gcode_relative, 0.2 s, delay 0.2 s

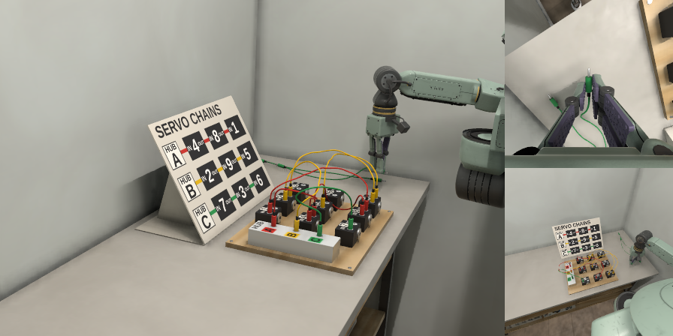R 524 -243 89, -1 0 -100, 46 89 0, 10. Base. Camera 175 1448 604, 38 -87 -30, -91 -41 3

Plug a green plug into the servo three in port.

G91 G1 X30.5 Y4.1 Z2.1 A-0.5 B-0.2 C-6.4 S7.6
